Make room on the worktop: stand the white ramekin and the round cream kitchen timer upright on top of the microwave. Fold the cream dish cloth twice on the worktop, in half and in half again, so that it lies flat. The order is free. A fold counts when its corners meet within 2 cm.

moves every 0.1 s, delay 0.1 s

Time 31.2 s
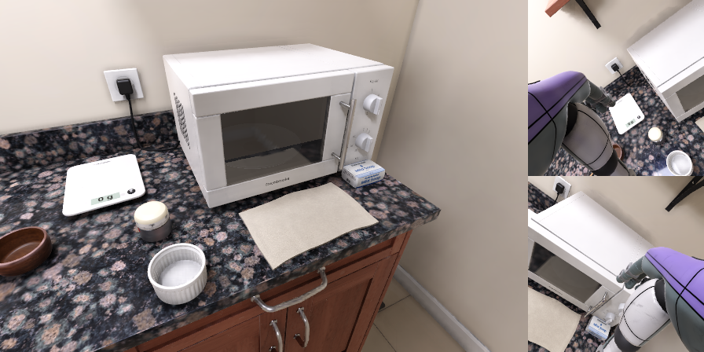C536 R551489341500600500459500591096t515488623i521606624m504606625r487607622e595484269 L469470301500600500541500409096t515512623i521394624m504394625r487393622e436471241

hold
R500504500
R500510500501500501500
R500517501503500501500
R500523501504500501500
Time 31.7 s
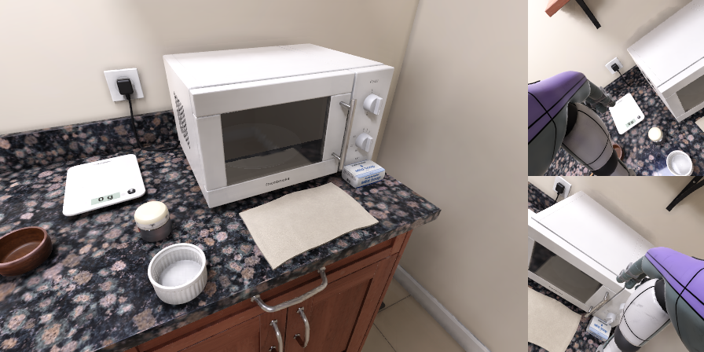C536 R551493341499600502459498591096t515488623i521606624m504606625r487607622e598487269 L469470301500600500541500409096t515512623i521394624m504394625r487393622e436471241

R499529501504500502500
R499534501504500502500
R499539501505500502500
R500543501505500503500
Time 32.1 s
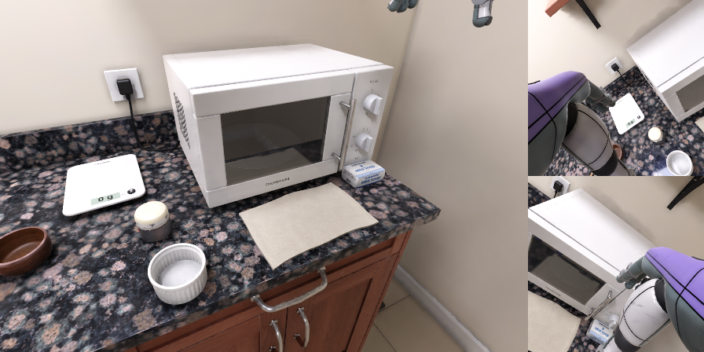C536 R550508341497600509459490591096t515488623i521606624m504606625r487607622e607499269 L469470301500600500541500409096t515512623i521394624m504394625r487393622e436471241

R500545502505500503500
R499548503505500503500
R498547503505499503500
R498546503505499502500
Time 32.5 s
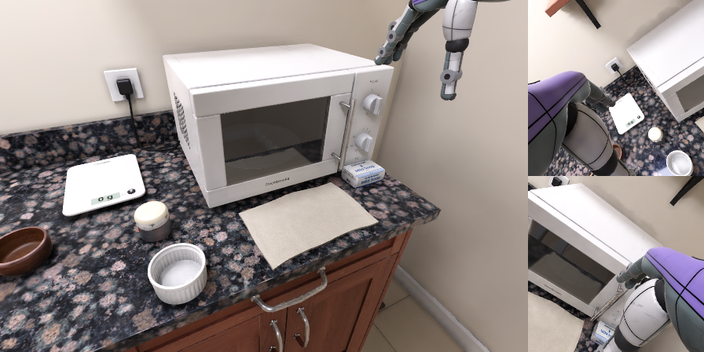C536 R550527343492598517460481590096t515488623i521606624m504606625r487607622e612525274 L469470301500600500541500409096t515512623i521394624m504394625r487393622e436471241

R498543503504500501500
R498540503503500501500e489559505
R499536503502500501500
R499534502502500500500
